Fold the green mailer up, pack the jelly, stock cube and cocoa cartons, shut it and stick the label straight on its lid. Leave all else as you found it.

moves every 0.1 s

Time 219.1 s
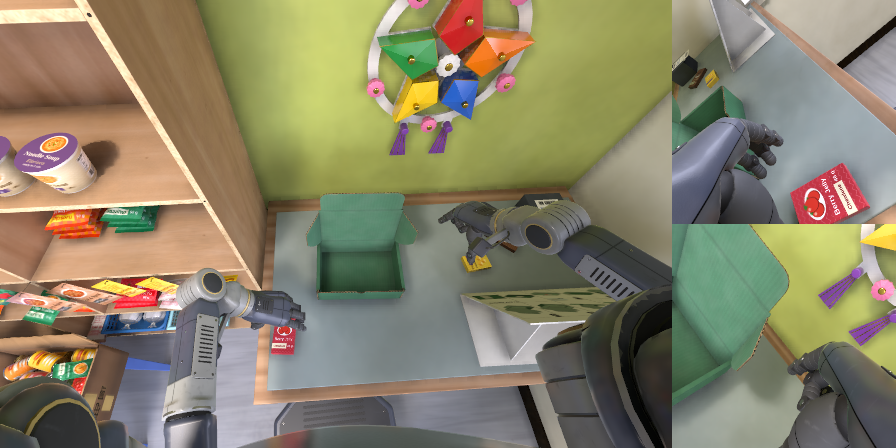C557 R571648337500600500460500592068t515490624i515604624m506543574r490540566l479539560e623581249 L467685297500600499400500498096t515512623i521394624m502403626r487408624l474421610e453630226 E494557

Lm501484499r501479499l497466496
Lr500491498l500486494
Ll500494497
hold
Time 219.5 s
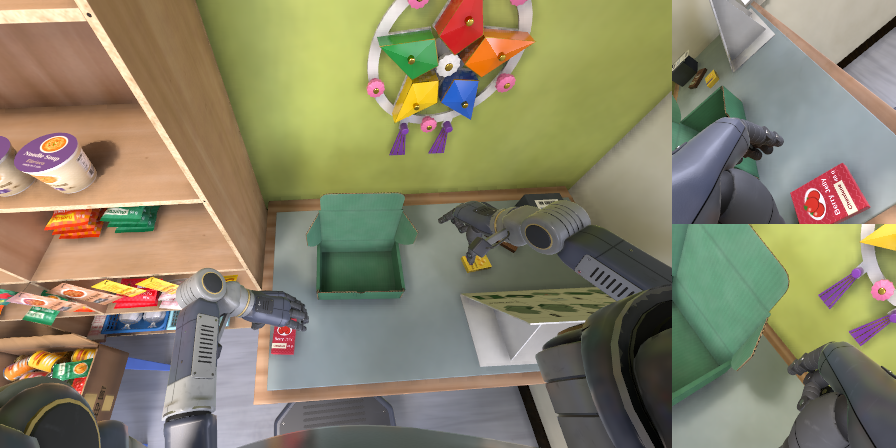C557 R571648337500600500460500592068t515490624i515604624m506543574r490540566l479539560e623582249 L467685297500600499400500498096t515512623i521394624m504394625r488393622l472396603e453630226 E494557

Ri501500500m500500505r500499501 Lr500499500
Rt500499500i503501500m499505524r499499515l501498506
Rt500498500i505502500m498528544r498512540l501502528
Ri505502500m499551543r497543552l497527546
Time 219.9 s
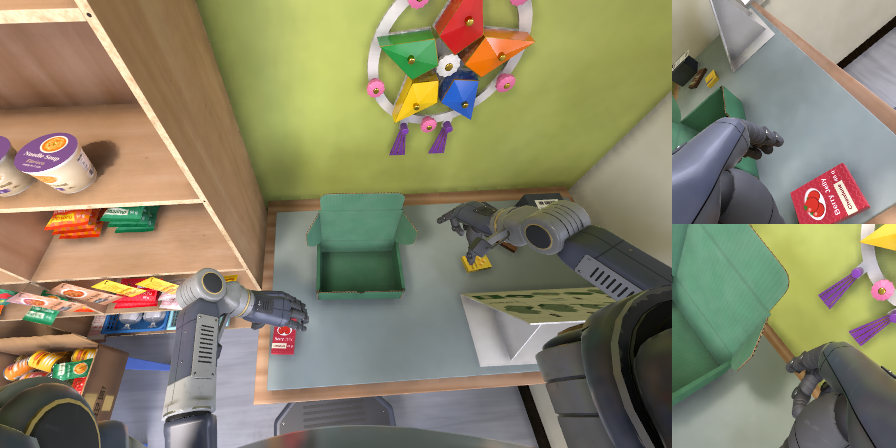C557 R571648337500600500460500592078t515489623i519605624m505559612r489544598l481538581e623582249 L467685297500600499400500498096t515512623i521394624m504394625r488393622l472396602e453630226 E494557

Rt500498500i502501500m499555524r498560536l492556537
Ri501500500m500529506r499551512l493559512
Rm500515499l498532497
Rr500511498l500512495
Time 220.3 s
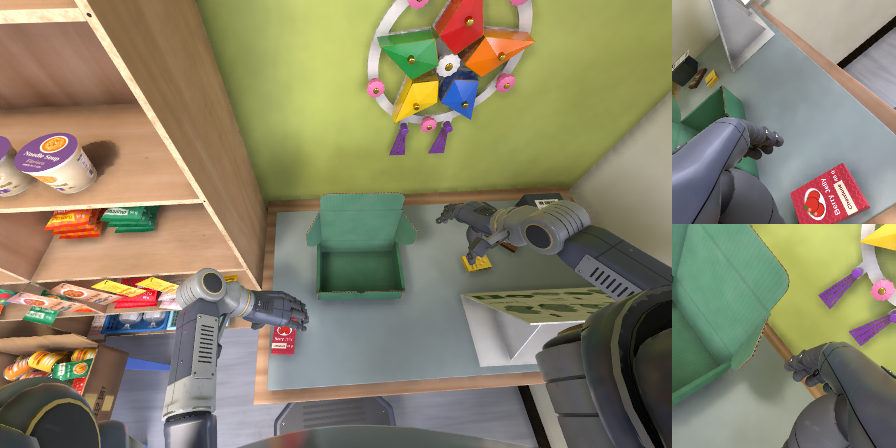C557 R571648337500600500460500592096t515488623i521605624m504603626r487604622l472598606e623582249 L467685297500600499400500498096t515512623i521394624m504394625r488393622l472396602e453630226 E494557

Rl500507496 L499502499t500496501m500502500r500504500l500502501
L500509499500501500500t500497501i500503501m500503501
L500518499500502500500t500493501i500505501m500506500r500504500l500503501
L501526499500502500500i500504501m500506500r500504500
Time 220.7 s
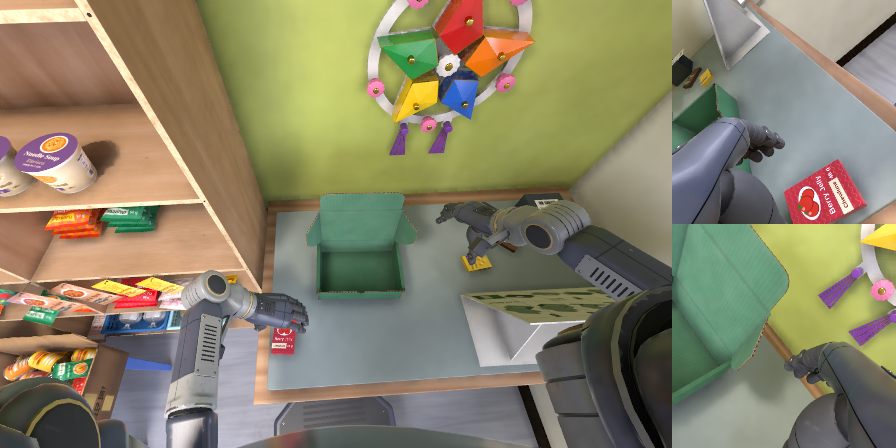C557 R571648337500600500460500592096t515488623i521605624m504606625r487607621l472604602e623582249 L467691297500600499400500500093t515506624i521399625m504399625r488398622l472399604e452631227 E494557

L501529499500502499500t500494500i500506500m500505500r500505500l500504503
L500527498501502499500i500505500m500505500r500505500l500504503
L500523498501501500500t500499500i500503500m500501500r500504500
L500520499t500493501i500502501m500503501
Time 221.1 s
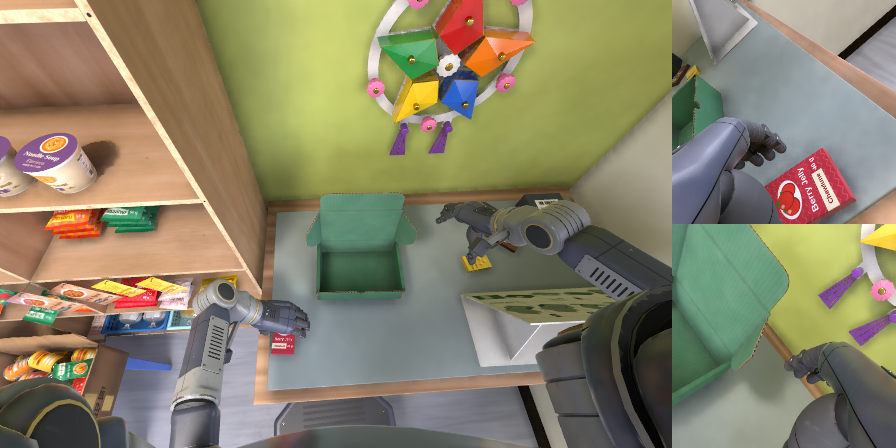C557 R571648337500600500460500592096t515488623i521605624m504606625r487607621l472605602e623581249 L468702297500600499400500502084t515502624i521404625m504403625r488404622l472404607e451631229 E494557

L499517499t500499500i500501500m500501500
L499509499
L499502499
hold
Lt500496500i500505500m500505500r500505500l500503501
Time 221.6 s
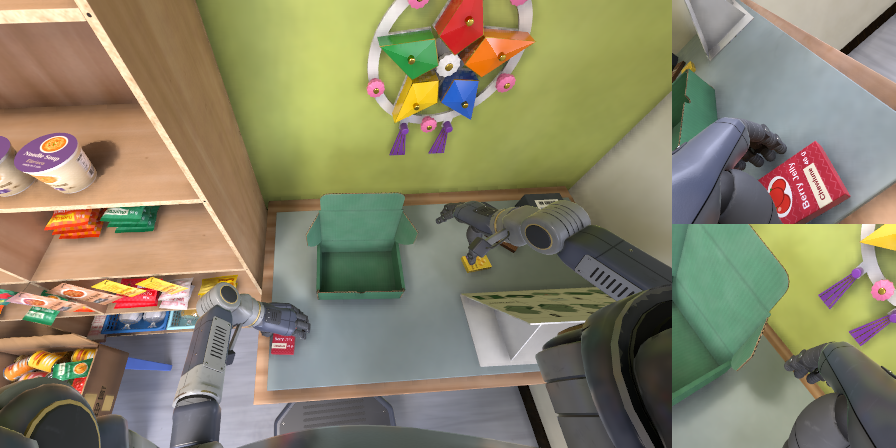C557 R571648337500600500460500592096t515488623i521605624m504606625r487607621l472605602e623581249 L468706297500600500400500502082t515501624i521405625m504404625r488404622l472405607e451631230 E494557

Li500502500m500502500
Lt500488501i500505501m500503501
Lt500497500i500502500m500501500
Lt500493500i500505500m500504500r500505500l500501500
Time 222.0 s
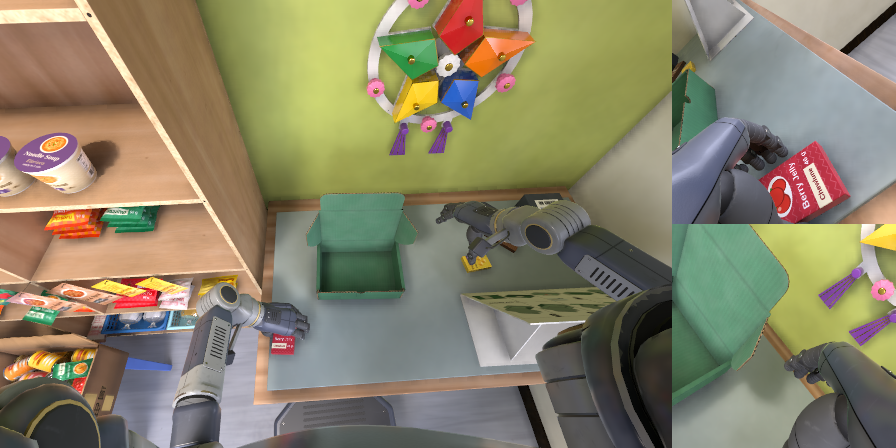C557 R571648337500600500460500592096t515488623i521605624m504606625r487607621l472605602e623582249 L468706297500600500400500502069t515492625i521410626m504408626r488409622l473411609e451631230 E494557

Lt500499500i500501500r500504500l500503500
Lt500497500i500503500m500505500r500505500l499502500
Lt500498500i500503500m500505500r500505500l499499499
Lm500505500
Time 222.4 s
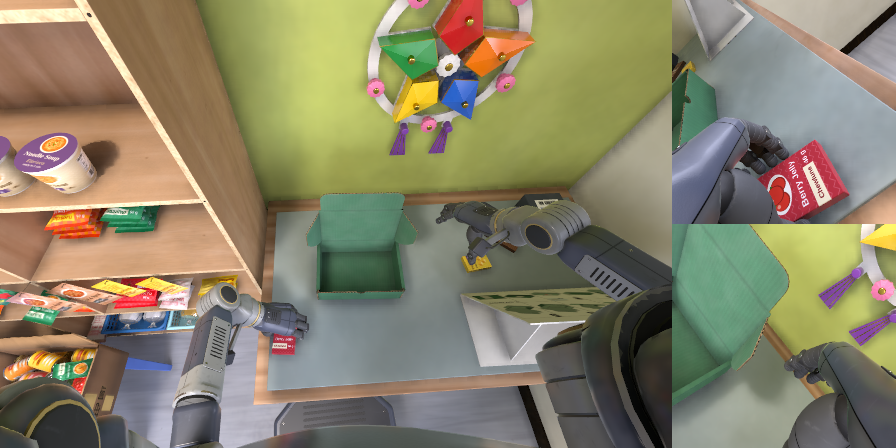C557 R571648337500600500460500592096t515488623i521605624m504606625r487607621l472605602e623581249 L468706297500600500400500502062t515490625i521414626m504414625r488415622l473417611e451631230 E494557

Li500504500m500504500l499497498
Lt500498500i500500499m500501500l499498498
Lt500490499i500504500m500502500
Lt501481497i500509499m500505499
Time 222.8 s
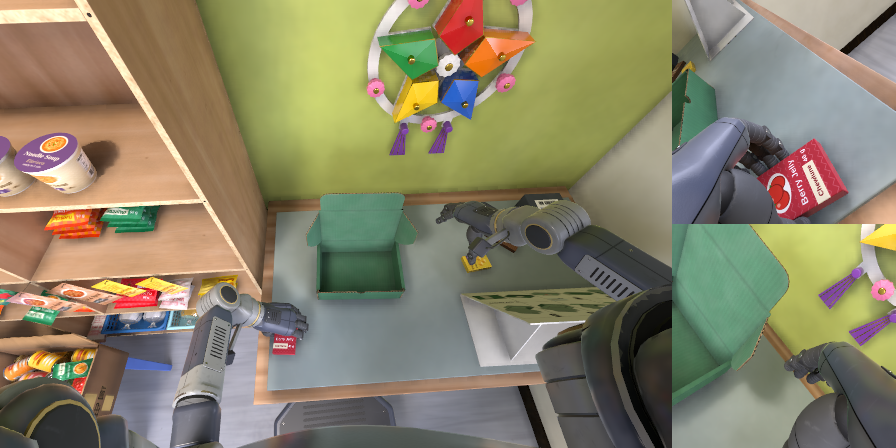C557 R571648337500600500460500592096t515488623i521605624m504606625r487607621l472605602e623581249 L468706297500600500400500502058t515489625i521416625m504417625r488417622l473417610e451631230 E494557

Lt501481497m500506499r500503500l500503499
Lt501484498
Lt500483497i500510499m500507499r500504500
Lt500479497i500513499m500509499l500503500
Lt500479496
Lr500504499
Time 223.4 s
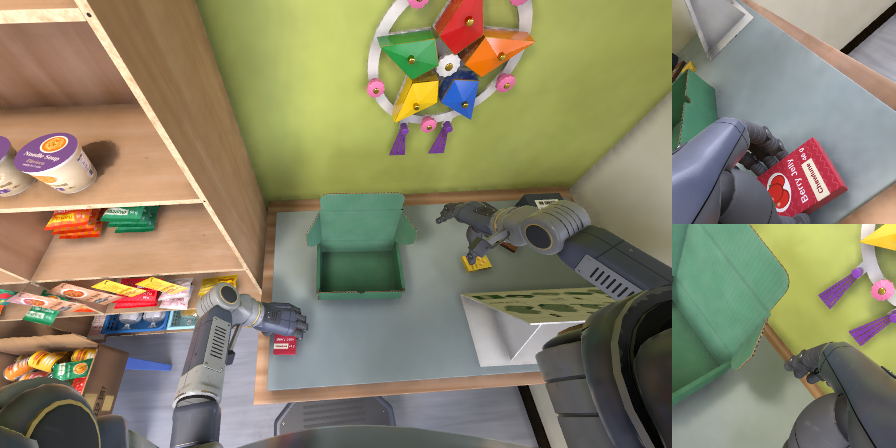C557 R571648337500600500460500592096t515488623i521605624m504606625r487607621l472605602e623581249 L468706297500600500400500502052t516485624i521418625m504418625r488418622l473421609e451631230 E494557

Lm501508499
hold
hold
L499497499
L499490499
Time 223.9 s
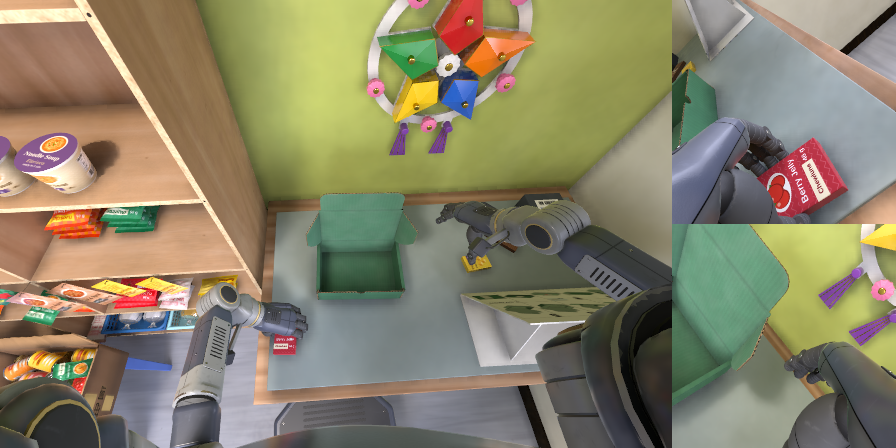C557 R571648337500600500460500592096t515488623i521605624m504606625r487607621l472605602e623581249 L468705297500600500400500502052t516486624i521418625m504418625r488419621l473422609e451631230 E494557

L499483499
L500476499
L500473499
L499475499
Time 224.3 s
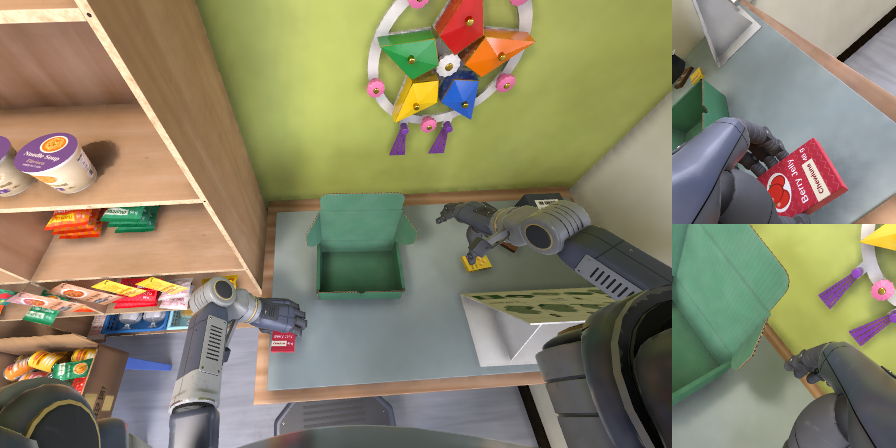C557 R571648337500600500460500592096t515488623i521605624m504606625r487607621l472605602e623582249 L468696297500600500400500502052t516486624i521418625m504418625r488419621l473422609e452631228 E494557

L499481499
L499490499
hold
hold
hold
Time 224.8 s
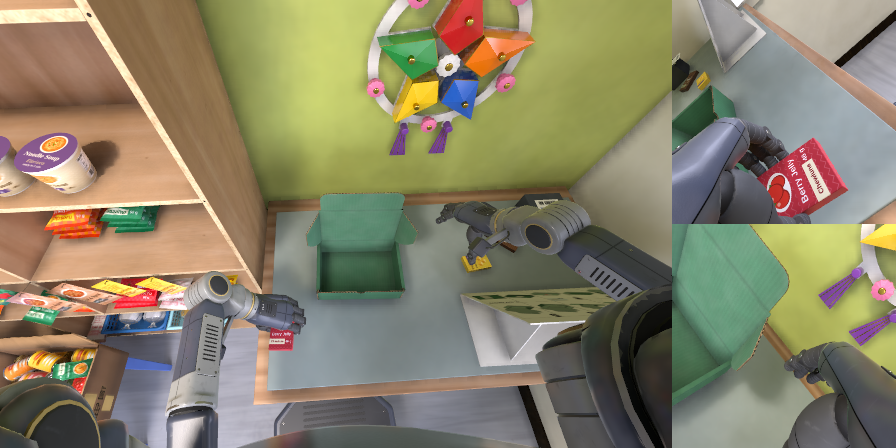C557 R571648337500600500460500592096t515488623i521605624m504606625r487607621l472605602e623581249 L468691297500600500400500502052t516486624i521418625m504418625r488419621l473422609e452631227 E494557

Lt499478496i500511499
hold
hold
hold
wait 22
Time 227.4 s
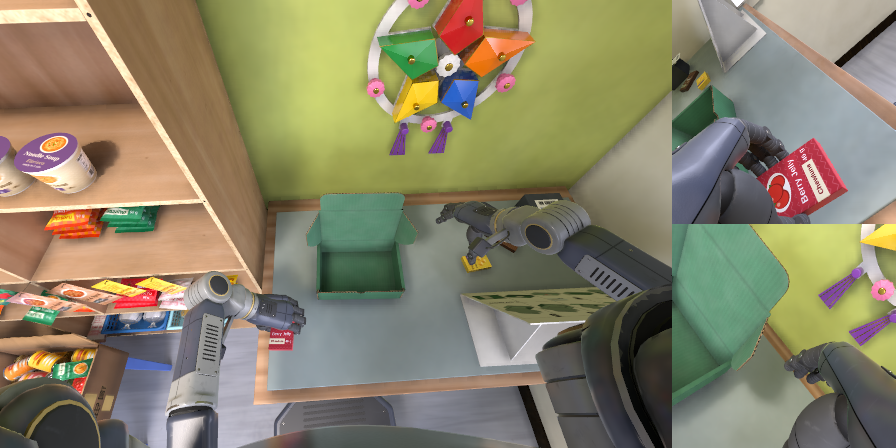C557 R571648337500600500460500592096t515488623i521605624m504606625r487607621l472605602e623581249 L468691297500600500400500502052t515485624i521418625m504418625r488418621l473422609e452631228 E494557

L501497502500495500500
L504494506500488500500
L507490511500479500500
L509488515500471500500
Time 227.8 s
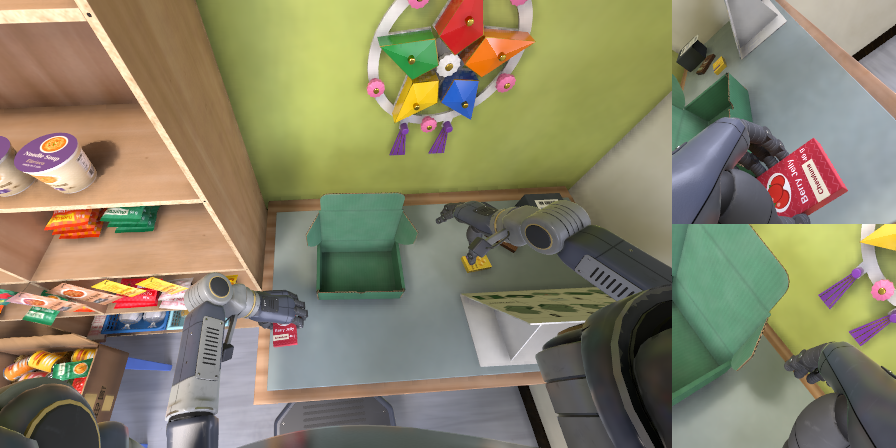C557 R571648337500600500460500592096t515488623i521605624m504606625r487607621l472605602e623581249 L470688300500600499401500484052t515485624i521418625m504418625r488418621l473422609e453630225 E494557

L511488517500468500500e510496485
L512488519501466500500
L512488520501465500500
L513490520500466501500
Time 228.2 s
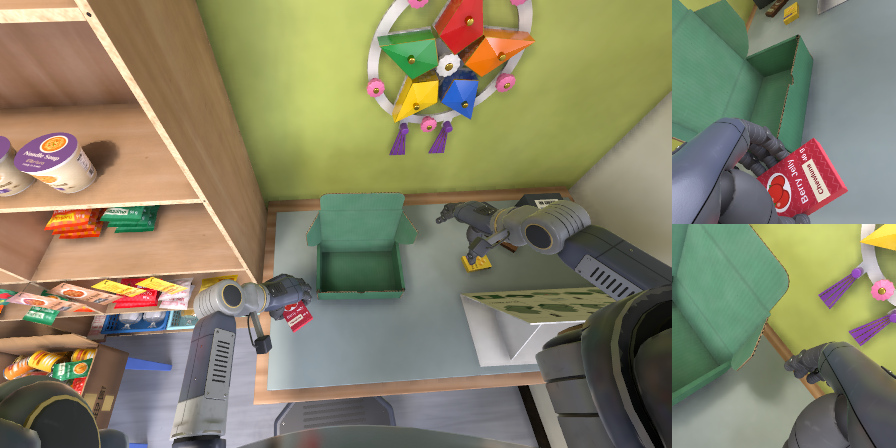C557 R571648337500600500460500592096t515488623i521605624m504606625r487607621l472605602e623581249 L475683309500600499422500437052t515485624i521418625m504418625r488418621l473422609e456628219 E494557

L512492520500466501500
L512493520501465500500
L512494519501466500500
L512495518501467500500e504502508
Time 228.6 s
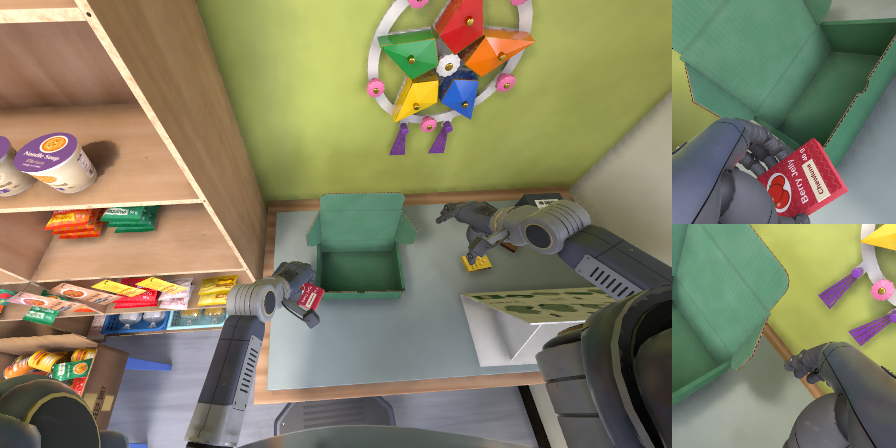C557 R571648337500600500460500592096t515488623i521605624m504606625r487607621l472605602e623581249 L480680318500600499464499407052t515485624i521418625m504418625r488418621l473422609e457628219 E494557

L510497516501470500500
L509498514501475500500m500508498r501503500
L512499511501483500500
L516499510501492500500
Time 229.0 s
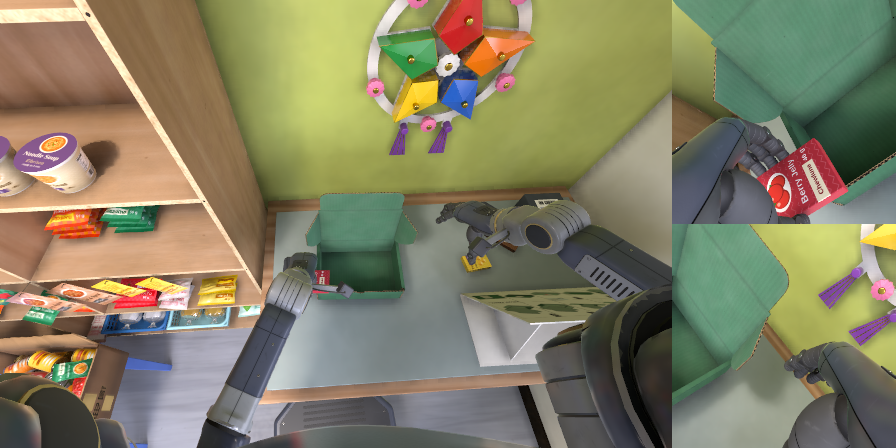C557 R570648337500600500460500592096t515488623i521605624m504606625r487607621l472605602e623581249 L486679325500600500500500400052t515485624i521418625m504418625r488418621l473422609e454630226 E494557

L521500510
L525501510
L527502511
L534502515e483485577
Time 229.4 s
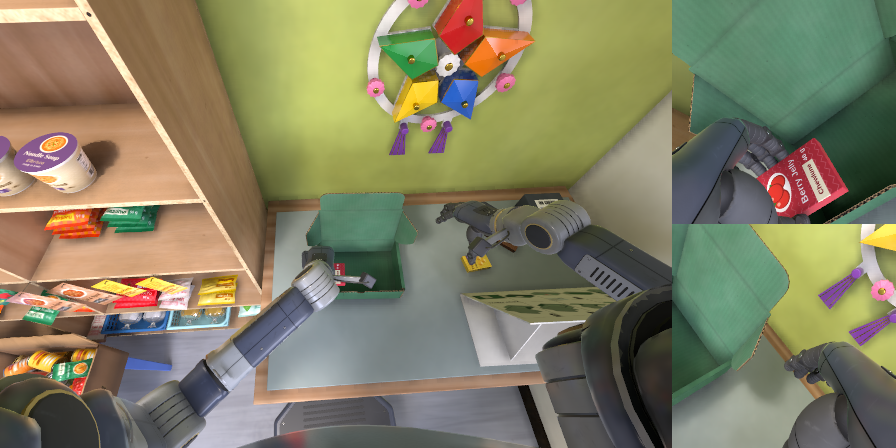C557 R571648337500600500460500592096t515488623i521605624m504606625r487607621l472605602e623581249 L497680330499600500501500400052t515485624i521418625m504418625r488418621l473422609e437630252 E494557

L541503518e506481571
L541508518e521483554
L536515514e528486537
L526520510e526489524
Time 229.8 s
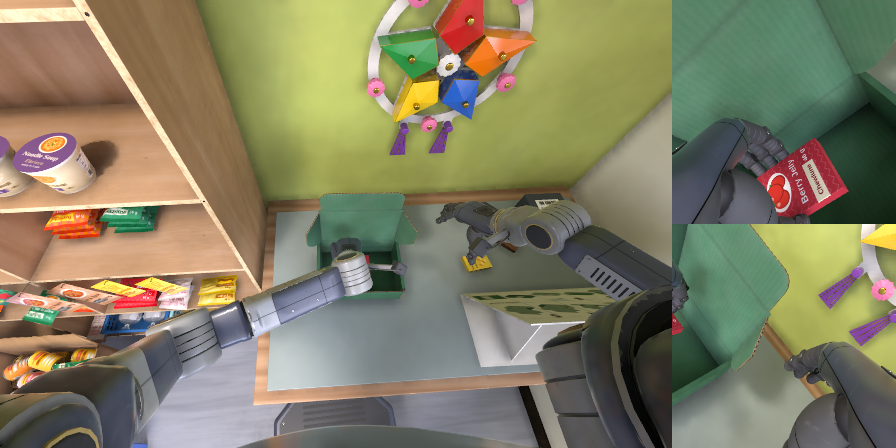C557 R571648337500600500460500592096t515488623i521605624m504606625r487607621l472605602e623581248 L514685337499600500502500400052t515485624i521418625m504418625r488418621l473422609e443623276 E494557

L517524506e521493514
L507525502
L500522500
L498521499
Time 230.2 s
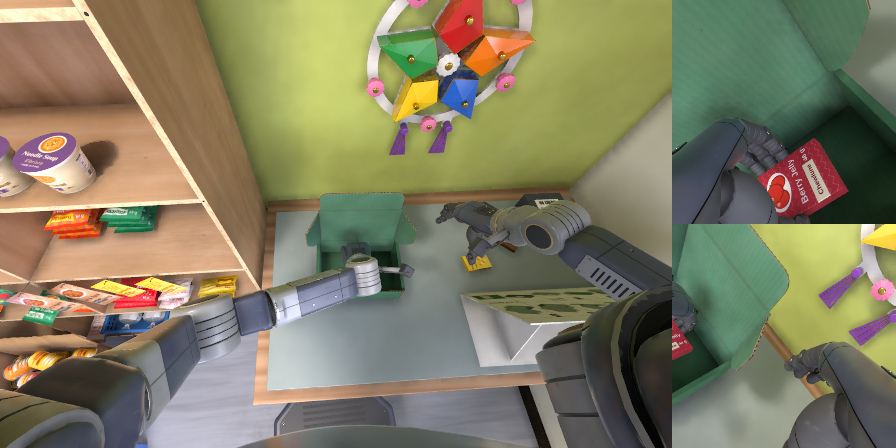C557 R570648337500600500460500592096t515488623i521605624m504606625r487607621l472605602e623581249 L518695340500600500502500400052t515485624i521418625m504418625r488418621l473422609e450621280 E494557

L499521498
L499519498
L499516499
L499510499
